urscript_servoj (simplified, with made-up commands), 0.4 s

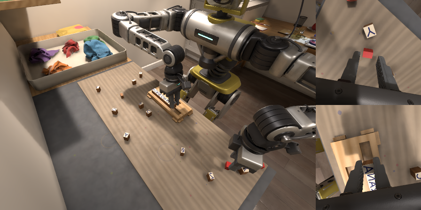R joints 94 11 -95 111 -90 74 10, 314 64 67, 0 18 -98, 100 1 0, 19. L joints 81 86 -82 122 89 -89 -29, 333 364 64, 0 0 -100, 91 43 0, 31. Torso joints 329. Base. Camera 640 348 513, -43 -53 -73, -78 62 2
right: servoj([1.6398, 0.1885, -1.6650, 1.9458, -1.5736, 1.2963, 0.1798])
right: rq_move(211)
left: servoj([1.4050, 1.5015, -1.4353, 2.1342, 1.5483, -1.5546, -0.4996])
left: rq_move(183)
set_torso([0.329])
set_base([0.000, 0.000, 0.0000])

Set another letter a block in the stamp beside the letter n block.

right: servoj([1.6337, 0.1874, -1.6712, 1.9440, -1.5803, 1.2922, 0.1791])
right: rq_move(255)
set_base([0.000, 0.000, -0.0002])
